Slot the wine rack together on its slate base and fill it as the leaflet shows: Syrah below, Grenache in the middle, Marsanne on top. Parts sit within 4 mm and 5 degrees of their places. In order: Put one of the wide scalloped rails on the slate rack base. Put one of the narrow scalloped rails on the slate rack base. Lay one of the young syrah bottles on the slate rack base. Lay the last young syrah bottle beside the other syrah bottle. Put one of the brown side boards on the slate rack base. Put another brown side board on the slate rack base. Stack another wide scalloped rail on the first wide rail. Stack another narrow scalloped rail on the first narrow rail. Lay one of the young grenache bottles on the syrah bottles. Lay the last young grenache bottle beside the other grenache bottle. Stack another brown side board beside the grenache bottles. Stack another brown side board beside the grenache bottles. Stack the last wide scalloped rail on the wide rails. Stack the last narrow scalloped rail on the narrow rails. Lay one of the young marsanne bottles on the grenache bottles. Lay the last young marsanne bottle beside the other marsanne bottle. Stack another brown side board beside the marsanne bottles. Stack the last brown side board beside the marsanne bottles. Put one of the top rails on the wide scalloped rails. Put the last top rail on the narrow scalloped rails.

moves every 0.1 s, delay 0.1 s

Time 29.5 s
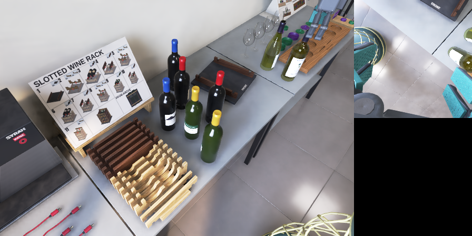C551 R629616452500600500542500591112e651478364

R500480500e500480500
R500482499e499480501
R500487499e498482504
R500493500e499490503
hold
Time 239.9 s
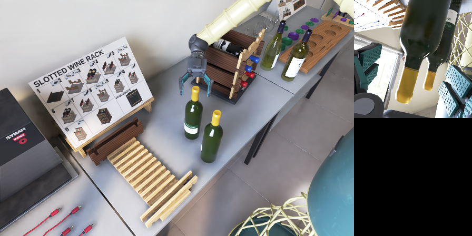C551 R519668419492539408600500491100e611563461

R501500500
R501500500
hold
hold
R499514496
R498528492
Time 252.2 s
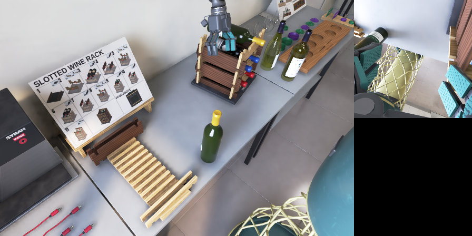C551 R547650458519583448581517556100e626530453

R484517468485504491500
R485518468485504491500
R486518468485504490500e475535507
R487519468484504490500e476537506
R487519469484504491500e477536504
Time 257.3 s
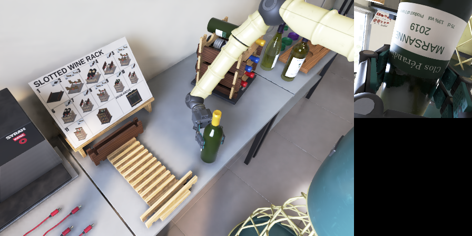C551 R535696379526501403597500526073e587597452

R499470500
R500462499
R500459499
R500461500
R500466500
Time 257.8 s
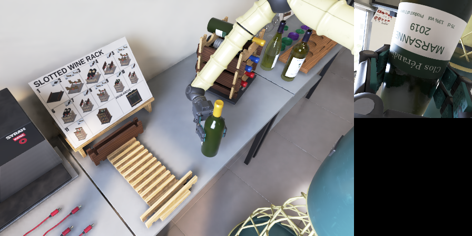C551 R535679379526501403597500526073e591581454

R500472500
R500484500
R500493500
hold
hold
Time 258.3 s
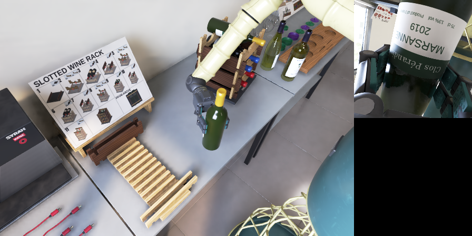C551 R535670380526501403597500526073e593576455

R502490506
R503481514501499501500
R505473522505497502500
R506469527508495503500
R506467530512493505500e513459496
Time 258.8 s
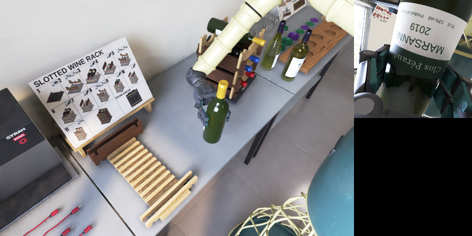C551 R537662387529506404596500529073e598564455

R506468530514491506500
R506470532515491506500
R506471534515491506500
R507472535515491506500
R508474536515491505500
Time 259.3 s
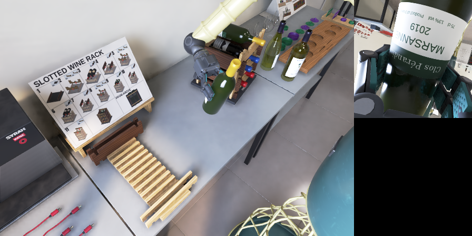C551 R540647406541535416590501544073e605541450

R508476537515491505500
R507477538515490506500
R507479539515490506500
R507480539516491506500e512474490
R507481540516491506500
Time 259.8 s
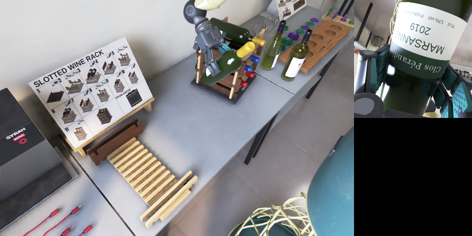C551 R545636427548561437581496558073e611524443

R508483542516491506500
R507486543516491506500
R507487543516491506500
R507488543516491506500e511485492
R507490543516491506500
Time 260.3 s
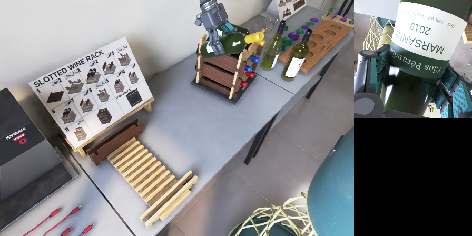C551 R549629450547581467572486568073e617514438

R507493544516491506500
R506495545516491506500
R506498544516491506500e508491495
R506500543517491506500e508492496
R507504542517491506500e506493496
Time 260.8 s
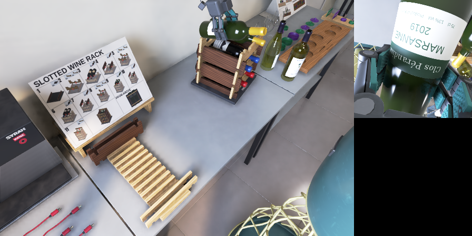C551 R553629475540591499562473574073e622509436

R508507541516491506500e504494497
R507514540516491506500e501498499
R506520538515492506500
R504527529511494505500
R502531519508496503500
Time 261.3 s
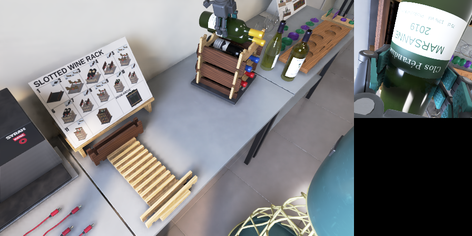C551 R557640497528591530554459573073e621510437

R501528508e485513505
R500521501502499501500e490512506
R499509498e495506503
hold
hold
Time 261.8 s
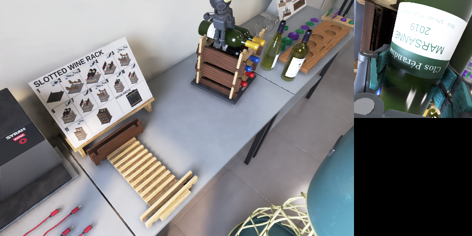C551 R558653501526590535553456573073e616515439

hold
hold
hold
R500494498501500501500
hold
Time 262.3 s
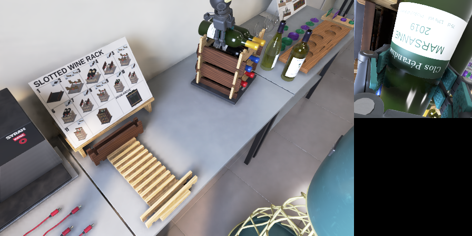C551 R558653501526590535553457573073e617515439

hold
hold
R499496498
R499497498
R500499498
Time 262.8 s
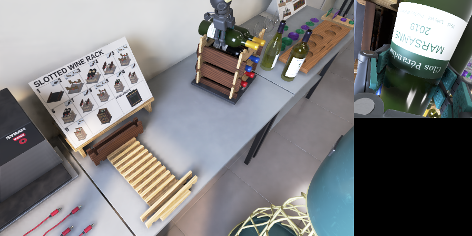C551 R557653501526590535553457573073e616515439

R500501498
R499501498
R499500498
R499500498
R500501497
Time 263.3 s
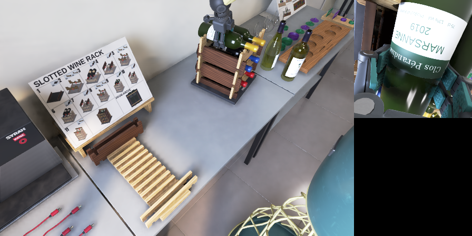C551 R557656501526590535553457573073e615517439

R500501497
R499501497501500500500
R499500498
R499501498
R499501498
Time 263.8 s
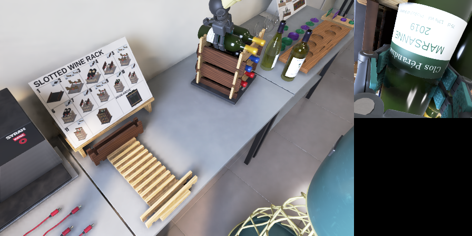C551 R557659501526590536553456573073e613518440

R500501497
hold
hold
R500501499
R501504500500500500514
R501504500500500500510
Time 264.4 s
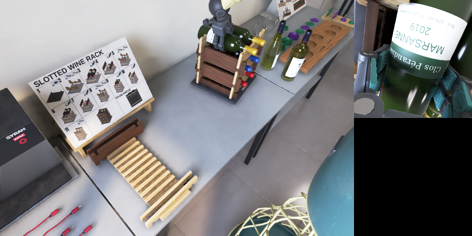C551 R557659501526590536553456572075e612518440

hold
hold
R500497498
R497487494e505494498
R492476490
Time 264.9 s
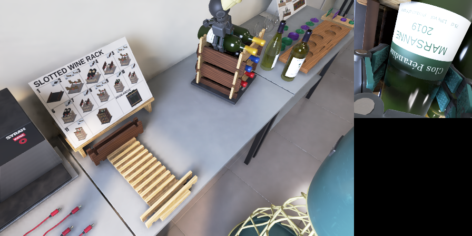C551 R557658500526590536553456572083e613518439

R488467485
R484464479499499500478
R475471472499497500500e499485486
R467482467498494499460e491493488
R461494465496490499473e485499491
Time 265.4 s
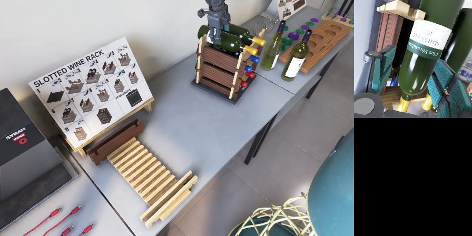C551 R545643487524590536549457576042e612509431

R459502464495487500474e484503495
R459507464495486500500e482507497
R460509464495486500500e481511498
R460510465494486500500e481512499
R460512465494486500500e479513499
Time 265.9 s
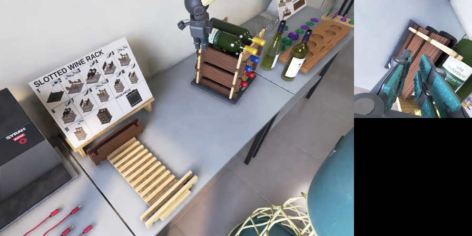C551 R523646467516593532527464589016e602513429

R460513465495486500500e478515499
R460514465495486500500e478517499
R460514465495486500500e478518499
R461514465495487500500e478519499
R461515465495486500500
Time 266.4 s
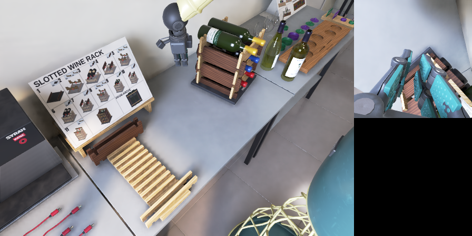C551 R501653447510596527502473596016e588522428

R461515466495486501500
R461515466494486501500e477524497
R461516466494486500500e477527498
R461517467495486500500e475528496
R461517467495486500500e475529494
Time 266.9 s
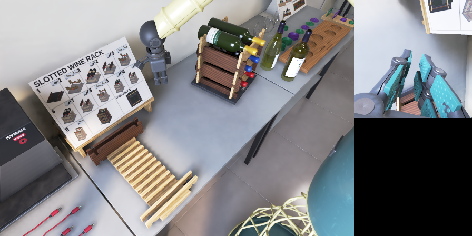C551 R479662429504598518476483596016e574536425

R461517466495486501500e475530493
R462517467495486501500e476531492
R462517467495486500500e475533490
R462519467495486500500e474535487
R462521467495486501500e475535485
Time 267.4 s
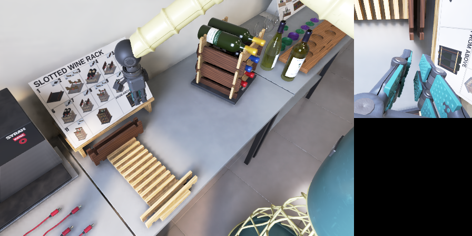C551 R458672410501600509451493587016e560554419

R463523467495486501500e475538483
R464525468496487501500e475542481
R466528471496488501500
R471533476497491501500
R478536482498494501500
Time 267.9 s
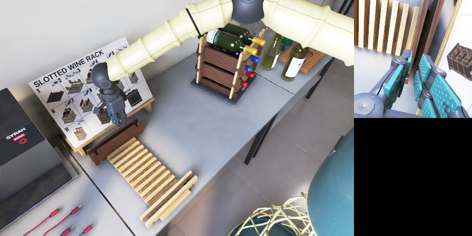C551 R439687393500600501432500574016e546577407

R488534489
R496527497
R500515500
R501505501
R500500500500500500500
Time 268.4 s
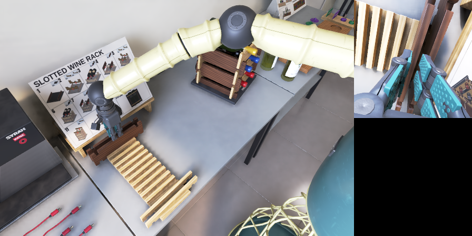C551 R435698390500600500431500572016e543588403

hold
hold
hold
hold
R501500501
R501501502
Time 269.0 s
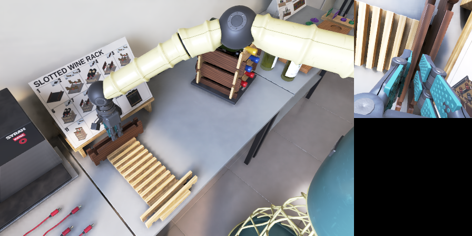C551 R435698390500600500431500572016e543588403

hold
hold
hold
R500505500
R500511500e501509500
R500518500e499515500
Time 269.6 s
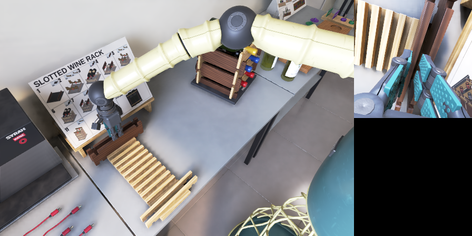C551 R436700391500600500431500572016e543590403

R500521500
R501518500
R500511500
R501506499
hold
